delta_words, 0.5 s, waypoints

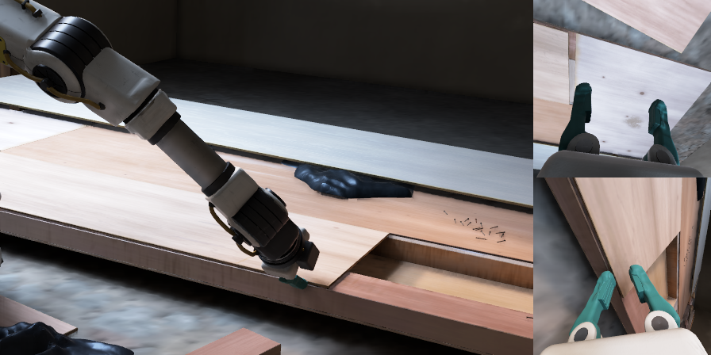R 76 504 1242, 36 65 67, 31 -76 57, 19. L -821 280 1733, 0 100 0, -89 0 46, 72. Camera 607, 1 28 96, 100 -5 0

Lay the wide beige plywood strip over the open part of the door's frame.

R left 10 up 15 near 25 cw 1 open 1 L away 1 tipaway 0
